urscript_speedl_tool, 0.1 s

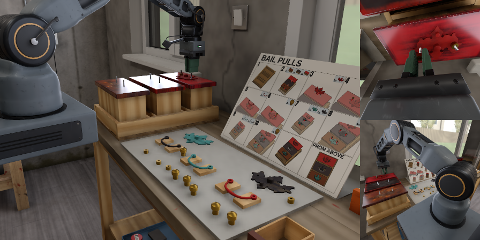R 44 187 1164, 0 100 0, -52 0 85, 13. Base. Camera 376, 0 32 95, 100 0 0

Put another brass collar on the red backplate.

speedl(in_tool([-0.001, 0.001, 0.022, 0.00, 0.00, 0.00]), a=5)
rq_move(255)
set_base([0.000, 0.000, 0.00])
